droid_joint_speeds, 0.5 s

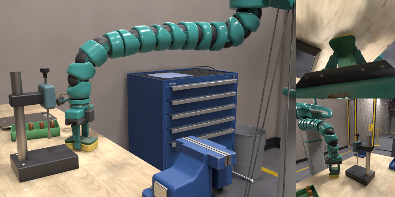R joints 31 31 -15 -3 0 -27 47, 773 -295 20, 0 0 -100, -76 -66 0, 44. Torso joints 726. Camera 1131 670 371, -53 -82 -20, -84 54 -1

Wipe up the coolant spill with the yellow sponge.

[-0.01, 0.00, 0.01, 0.00, 0.00, 0.00, 0.02, 0.62, 0.000]
